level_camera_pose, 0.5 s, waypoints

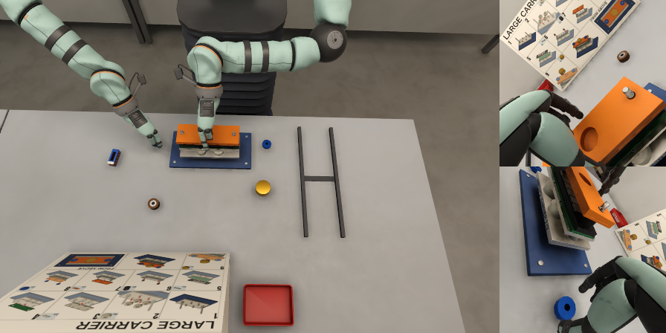R -262 759 407, 0 100 0, 64 0 -77, 27, tips 13 12 104, 13 66 106, 5 36 63. L -95 688 386, 1 100 0, 2 0 100, 49, tips 13 3 105, 13 -81 106, 6 -37 58. Base. Camera 792, 2 92 39, 100 -3 0
R434690352500600500564500423027t500500500i500500500m500500500 L476672347501600500502500600049t500500500i500500500m500500500 B500500500

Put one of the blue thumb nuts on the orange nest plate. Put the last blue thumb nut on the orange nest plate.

Ri500499500 L477665347501600500502500600050m500500505
